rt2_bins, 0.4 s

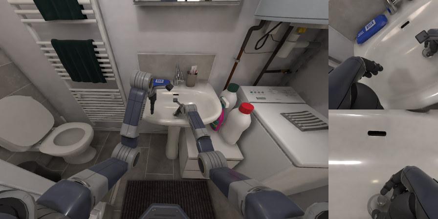R 747 -76 198, 21 45 -87, 91 -41 1, 18, tips 16 24 124, 15 71 125, 7 43 71, -10 41 61, -21 40 55. L 587 79 410, 0 0 -100, -100 0 0, 96, tips 15 12 123, 21 -106 124, 4 -106 125, -13 -107 122, -28 -104 102. Camera 118 2 810, 73 2 -68, 3 -100 0

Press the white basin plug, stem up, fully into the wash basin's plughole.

0 125 123 150 128 128 128 184 128 122 128 128 133 128 128 128 129 128 128 129 128 128 130 128 128 128 128 128 128 0 128 128 128 128 128 128 128 128 128 128 128 128 128 128 128
